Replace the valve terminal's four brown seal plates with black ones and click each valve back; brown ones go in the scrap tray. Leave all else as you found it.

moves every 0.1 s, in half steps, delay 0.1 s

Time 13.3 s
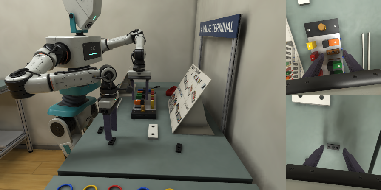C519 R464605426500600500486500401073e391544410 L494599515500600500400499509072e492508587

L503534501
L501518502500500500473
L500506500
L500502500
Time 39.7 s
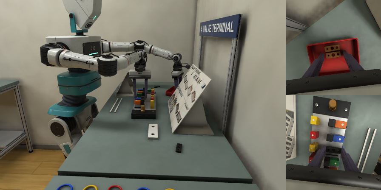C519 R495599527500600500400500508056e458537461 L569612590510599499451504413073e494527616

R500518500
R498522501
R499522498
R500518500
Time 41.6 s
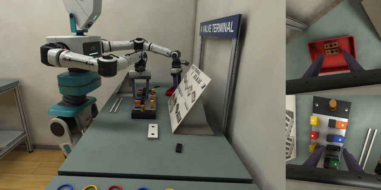C519 R495598526500600500400500508073e458536460 L565605590510599499448504414073e492521622

R493458439e483476450 L395476508505564506500e462464578
R494480417e471488434 L393484507505576506500
R492492400e459498422 L394488506503580507500
R491496389e451498419 L393492507504578509500
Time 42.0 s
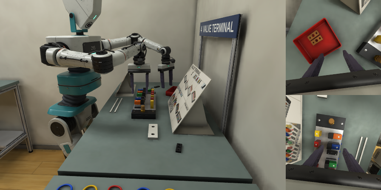C519 R494587513501600500400501508073e454531450 L543599592507600500416506446073e484513640

R490496385 L393492507504578509500
R491496387 L401496507503566507500
R490496390 L420502505501540506500
R491498402 L446506503501520506500
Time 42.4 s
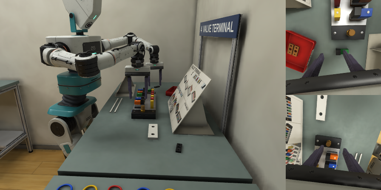C519 R492586487501600501400501508073e442531432 L520597593503600500400503500073e475513652

R494500427 L477504502
R496498455
R499498480
hold
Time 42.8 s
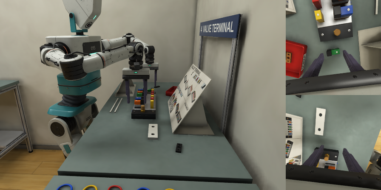C519 R490586471500600501400500508073e433531424 L513598594501600500400501509073e473514655

hold
hold
L500530500
L501560502
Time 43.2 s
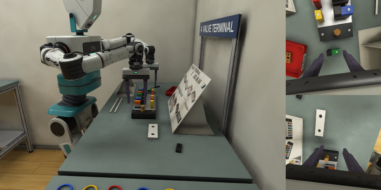C519 R490586470500600500400500508073e433531424 L513598594500600500400500508073e473514655

L499564503e511514490
L500554500
L500534500
L500518500
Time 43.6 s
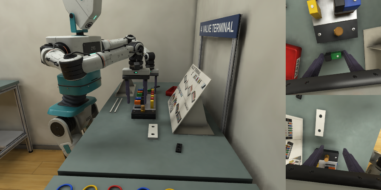C519 R490586470500600500400500508073e433531424 L513611594500600500400500508073e475517653

L500508500
hold
hold
L500498500500498500473
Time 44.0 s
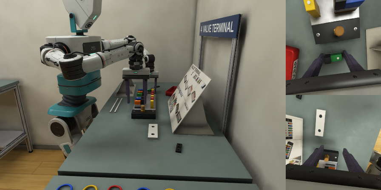C519 R490586470500600500400500508073e433531424 L513614594500600500400500508073e475518652

hold
L500500500
hold
hold
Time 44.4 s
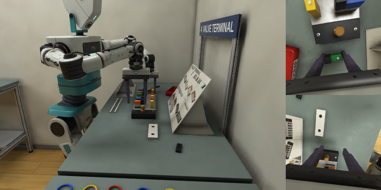C519 R490586470500600500400500508073e433531424 L513614594500600500400500508056e475518652

hold
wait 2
L499468498
L498434492
L494414474
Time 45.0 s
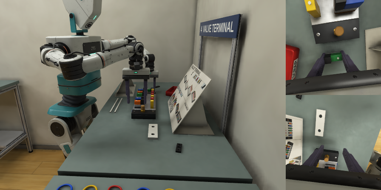C519 R491586470500600500400500508073e433531424 L513611594500600500400500507056e475517653

L488412451
L479424424e528458456
L473442402e540458435
L471460388e543460422
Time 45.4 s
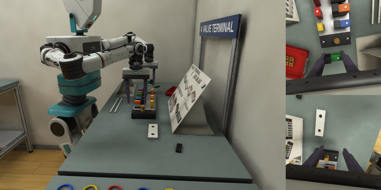C519 R490586470500600500400500508073e433531424 L510593583500600500400500507056e477510649

L470476381
L469484380
L467488379498502501500
L467496379e527486394
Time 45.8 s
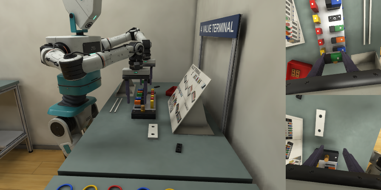C519 R490586470500600500400500508073e433531424 L504586557500600501400500507056e487503628

L468508382e520492393
L475528401
L482546425
L489552459
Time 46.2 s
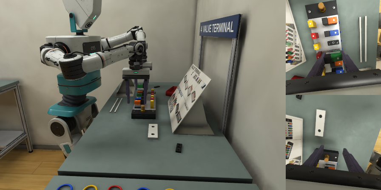C519 R490586470500600500400500508073e433531424 L497588532500600501400500508056e492502604

L497546484
L501526497
hold
hold
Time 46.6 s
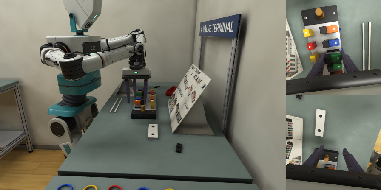C519 R490586470500600500400500508073e433531424 L495598526500600500400500508056e493507598

hold
L500504500
L499512498
L499516498
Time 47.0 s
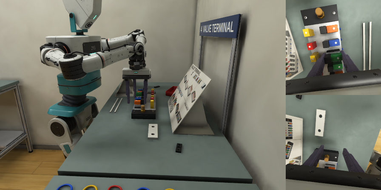C519 R490586470500600500400500508073e433531424 L495598526500600500400500508056e493508598

L500518500
L500520500
L500518500
L500512500
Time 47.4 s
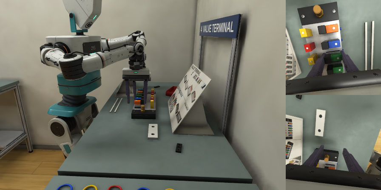C519 R490586470500600500400500508073e433531424 L495603526500600500400500508056e494510597

L500508500
L499504498
L499500498
L499496498
R500500500
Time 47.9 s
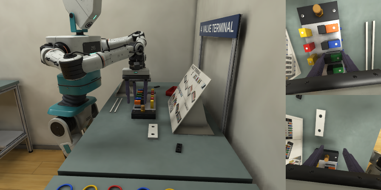C519 R490586470500600500400500508073e433531424 L495603526500600500400500508056e494510597

L499494498
hold
hold
L500500500
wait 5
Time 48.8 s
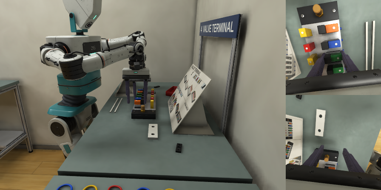C519 R490586470500600500400500508073e433531424 L495603526500600500400500508056e494510597

hold
hold
L500500500500500500516
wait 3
L500492500
L500464500
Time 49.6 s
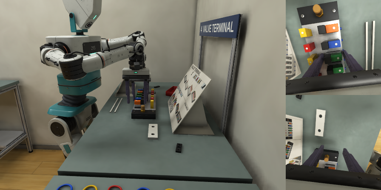C519 R490586470500600500400500508073e433531424 L495603526500600500400500508072e494510597

L498438505
L501434526
R500500509 L505446553
R502500537 L508466587
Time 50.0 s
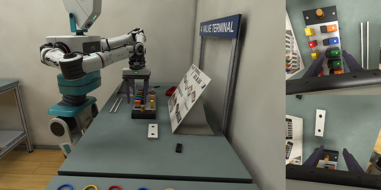C519 R490586470500600500400500508073e433531424 L495592529500600500400500508072e493505601

R506500568 L509484613
R509502598 L511494625e471498620
R509502617 L509498626e461504618
R510502624 L511498625e452514614
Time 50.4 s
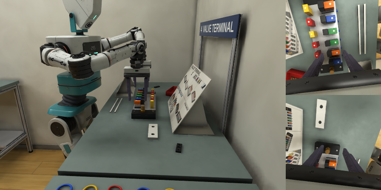C519 R492586484500600500400500508073e440532431 L497587552500600500400500508072e488503625

R510502624 L511498625e443522609
R510502624 L509498626e433526605
R510502624 L511498625e427532597
R510502624 L511500625e423540585
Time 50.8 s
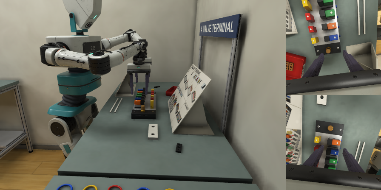C519 R494587512500600500400500508073e454532450 L499586579500600499400500508072e475507650

R511504621 L510500619e422536573
R511512617 L510498595
R510522604 L507498565
R507540570 L504500531
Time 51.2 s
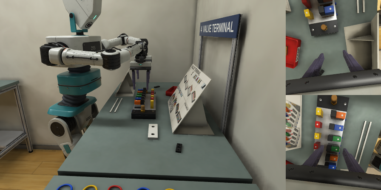C519 R496588539499600499400499508073e462531474 L501586604500600499400500508072e458516666

R504554536 L502500510
R502556513
R501548502
R502532499
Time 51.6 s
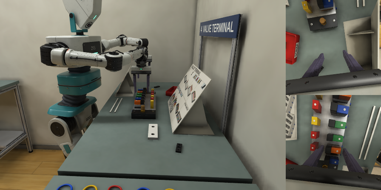C519 R497598549500600500400500508073e462536483 L502586608500600500400500508072e456517668

R500518500500500500473
hold
R500502500
hold
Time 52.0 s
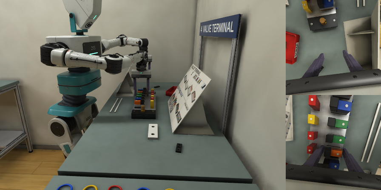C519 R497603550500600500400500508061e462539483 L502586608500600500400500508072e456517668

hold
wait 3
R500486500e501488497
R499470498e502480495
R499448494e504472494
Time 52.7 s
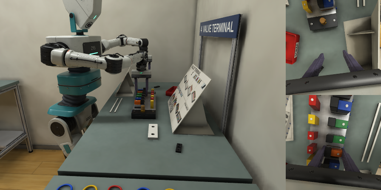C519 R497602550500600500400500508056e462538483 L502586608500600500400500508072e456517668

R498438487e502470486
R498436463e499468461
R495444434 L499500494
R493462406 L498500468
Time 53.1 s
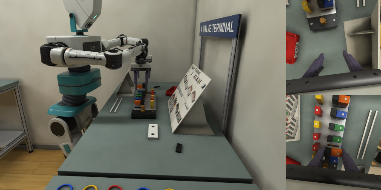C519 R497590545500600500400500508056e462531479 L502586609500600500400500508072e456517668

R490482385 L495500438
R488494377501500502500 L493500410
R490498376 L491498389
R491498378e455500406 L490498381e575460420
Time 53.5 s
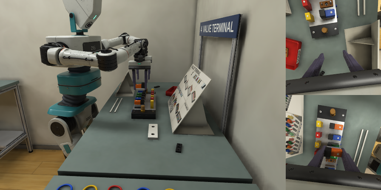C519 R495584522501600501400501508056e457531457 L501586596500600501400500508072e465512661

R490502385e451498415 L490500381e570462409
R492506409e459502437 L491500383e563470404
R493510439e470504461 L491504383e555478401
R497508470 L493520397e546492405
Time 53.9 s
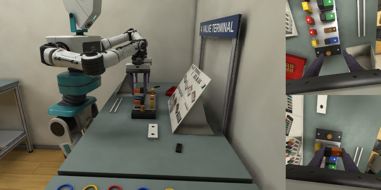C519 R493585497500600501400500508056e447531438 L499586569500600501400500508072e481504641

L494538417e536506421
L496554444
L499564470
L501560488
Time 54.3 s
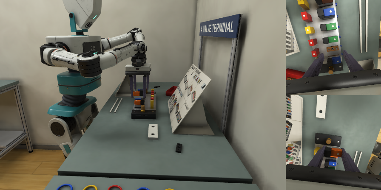C519 R492586493500600500400500508056e445532436 L497594551500600501400500508072e490505622

L502548499
L501532502
L500516500498500501473
L502506499
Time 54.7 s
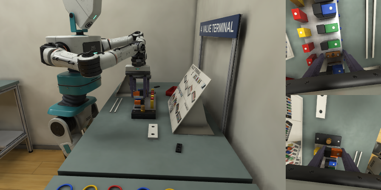C519 R492586493500600500400500508056e445532436 L497605549500600501400500508072e492511619

hold
L500500500
hold
hold
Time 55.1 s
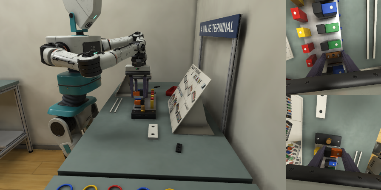C519 R492586493500600500400500508056e445532436 L497605549499600500400499508056e492511620

hold
hold
L500486500
L500468500
L504450503
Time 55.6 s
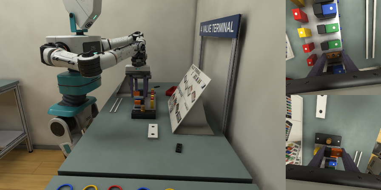C519 R492586493500600500400500508056e445532436 L497603549499600500400499508056e492511620

L508438507e488466512
L526436518
L550446531
L573470547
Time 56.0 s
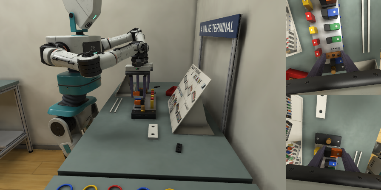C519 R492586493500600500400500508056e445531436 L501590552500600500400500508056e489505623

L593492560
L600510565
L600522565501498497500
L596528563501488497500
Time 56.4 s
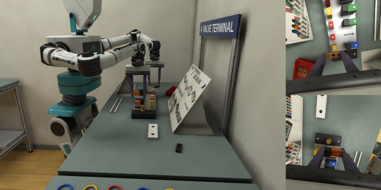C519 R492586493500600500400500508056e445532436 L522589565498600499400499508056e487507630

L588526560501474497500
L574522549501452497500e506512493
L563518539503432496500e507506486
L557518535501424497500e508508485
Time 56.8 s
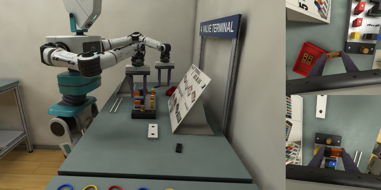C519 R492586493500600500400500508056e445532436 L540594577499600499402499480056e488512631

L555518536502424499500
L557520535502424499500
L557524535501426497500
L561534540501442497500
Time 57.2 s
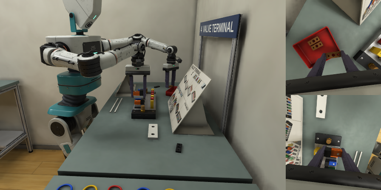C519 R492586493500600500400500508056e445531436 L552599585499600500430499429056e491515626

L562544541501460497500
L545550529501480497500
L525550515
L512536506
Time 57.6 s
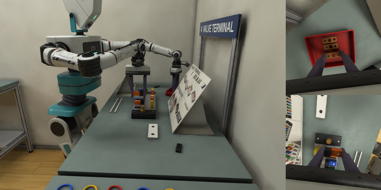C519 R492586493500600500400500508056e445531436 L563609593499600500451500413056e494524617

L504520500500500500517
L500508500500500500500
L500504500
hold
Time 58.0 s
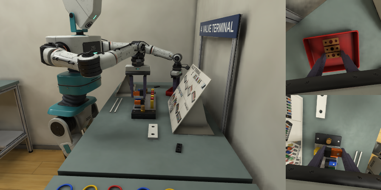C519 R492586493500600500400500508056e445531436 L564613593500600500451500413056e494528615

hold
hold
hold
hold
L497472504500502500500
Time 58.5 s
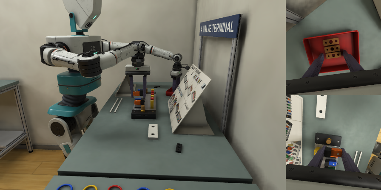C519 R492586493500600500400500508056e445532436 L564613593500600500451500413073e494528615

L492444511500504500500
L478442533500508500500
L461460554500514500500
L444482578498518501500
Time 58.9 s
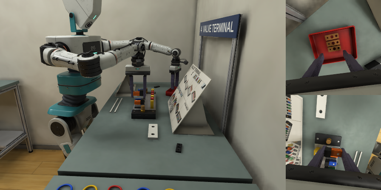C519 R492586493500600500400500508056e445532436 L561603598500600500446501416073e493521622

L431500593498522501500e446480610
L427510599501526502500
L427514599501526502500
L429514598499524503500
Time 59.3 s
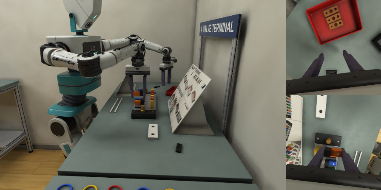C519 R492586493500600500400500508056e445532436 L546603618501600500432501427073e481517646

L432512594499522503500
L445510575501514502500
L462508551501506502500
L479504526
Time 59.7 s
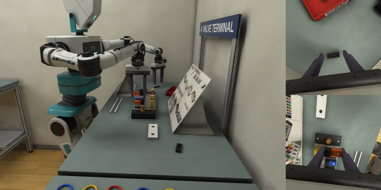C519 R492586494500600500400500508056e445532436 L532605637501600500423500436073e465520662

hold
hold
hold
L501516502
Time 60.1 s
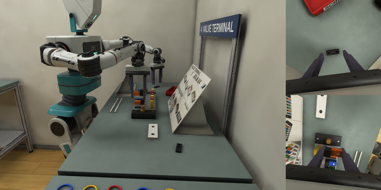C519 R492586493500600500400500508056e445532436 L531605639500600500423500437073e462520665

L502532504
L502538504
L503532501
L500520500
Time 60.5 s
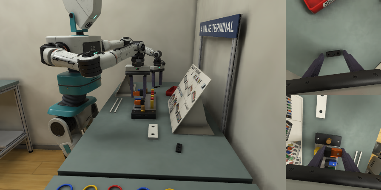C519 R492586493500600500400500508056e445532436 L531612639500600500423500437073e464522664

L500510500
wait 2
L500498500500500500473
L500500500
hold
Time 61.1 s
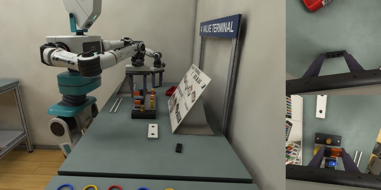C519 R492586493500600500400500508056e445532436 L531614639500600500423500437073e464522663

hold
hold
hold
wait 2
L498478496
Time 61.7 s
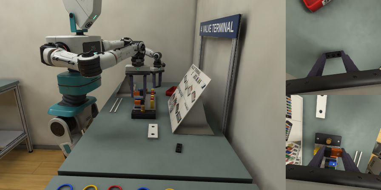C519 R492586493500600500400500508056e445532436 L531614639500600500423500437056e464522663

L496456487500502500500
L484448457500506500500e493482503
L472452427500512500500e499478498
L464458406500522500500
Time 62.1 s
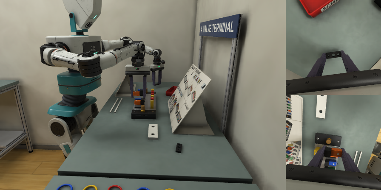C519 R492586493500600500400500508056e445532436 L530606635500600500421500438056e463520664

L458464394499530503500
L456466390499532503500
L458468389498532501500
L458470389498532501500
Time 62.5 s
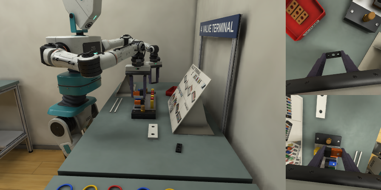C519 R492586493500600500400500508056e445532436 L521598612500600501410501456056e466516661

L456470390499532503500e541470456
L458468389499534503500e545466445
L457468387498534501500e544466439
L457472387498532501500
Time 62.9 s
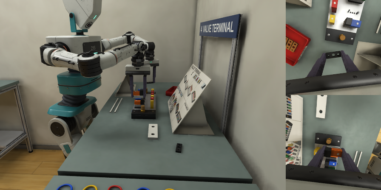C519 R492586493500600500400500508056e445532436 L512591588500600501402500480056e475510651

L458474389498530501500
L458488394498526501500
L461506399498520501500
L470530419498512501500e530498428
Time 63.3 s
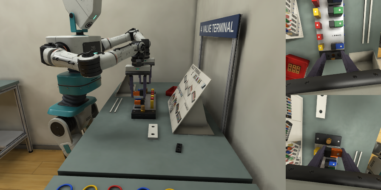C519 R492586493500600500400500508056e445532436 L502586563500600501400500503056e485505634

L480550443
L490554469
L497546488
L499524498
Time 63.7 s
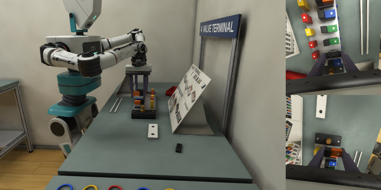C519 R492586493500600500400500508056e445532436 L497595549499600501400499508056e490507621

hold
L499500503
hold
L501502502
